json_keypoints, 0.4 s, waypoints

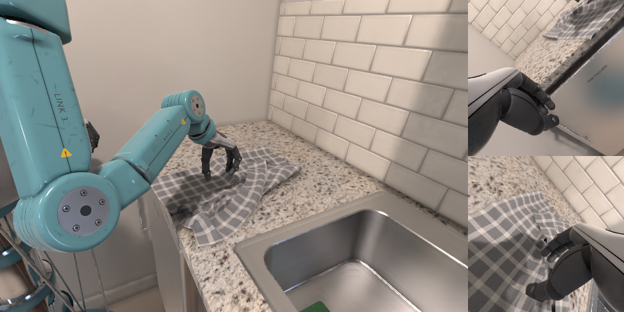R 301 -422 977, 0 0 -100, 83 -56 0, 52, tips 16 13 125, 21 81 126, 4 79 125. L 308 31 956, 12 -13 -98, -66 73 -18, 10, tips 15 -34 124, 21 -59 125, 4 -60 125. Camera -243 -619 1324, 85 25 -46, 30 -95 5
{"right": {"points": [301.3, -422.0, 1096.5, 271.5, -401.5, 976.6, 331.3, -441.7, 976.5], "thumb": [15.5, 13.1, 124.7], "index": [21.0, 80.8, 125.7], "middle": [4.2, 79.4, 125.4]}, "left": {"points": [294.0, 47.2, 1073.8, 298.1, 42.2, 953.0, 317.8, 20.4, 958.3], "thumb": [15.1, -34.4, 124.2], "index": [20.8, -58.9, 125.4], "middle": [4.2, -59.5, 124.9]}}

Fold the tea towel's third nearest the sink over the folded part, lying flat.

{"right": {"points": [266.9, -424.6, 1095.4, 246.2, -417.7, 975.5, 287.4, -431.3, 975.4], "thumb": [15.6, 28.4, 124.7], "index": [21.0, 65.4, 125.8], "middle": [4.2, 67.6, 125.4]}, "left": {"points": [294.2, 46.8, 1074.0, 298.1, 42.2, 953.3, 318.1, 20.5, 958.4], "thumb": [15.2, -34.5, 124.2], "index": [21.0, -58.7, 125.2], "middle": [4.3, -59.7, 125.0]}}
